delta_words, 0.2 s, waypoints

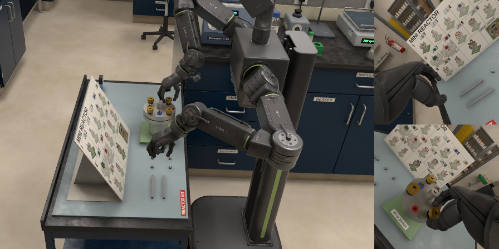R 6 976 1568, 1 100 1, -97 1 -26, 31, tips 13 17 104, 20 61 106, 5 61 105, -8 34 52, -18 34 48. L -9 940 1163, 0 100 0, 100 0 4, 33, tips 12 -17 104, 20 -62 106, 5 -62 105, -8 -34 55, -18 -33 50. Base. Camera 1146, 5 57 82, 100 -8 0

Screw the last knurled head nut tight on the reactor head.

R right 1 up 1 ccw 36 close 1t500500500i500500500m500500500r500500501l500500500 L right 0 close 1t500500500i500500500m500500500l500500500 B500500500
